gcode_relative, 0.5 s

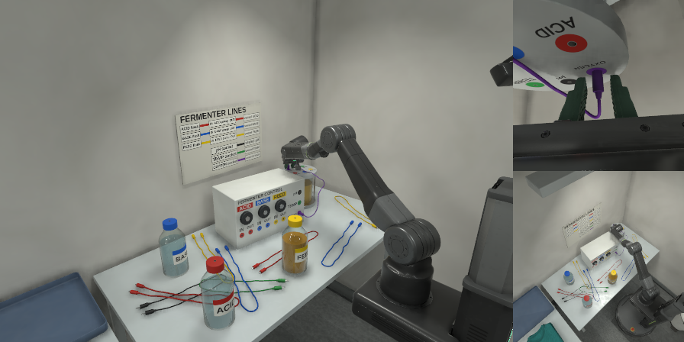R 853 -331 986, 61 -34 -72, 49 87 0, 27. Base. Camera -231 882 1537, 70 -63 -33, -67 -74 -3

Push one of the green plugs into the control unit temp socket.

G91 G1 X-23.4 Y13.1 Z43.7
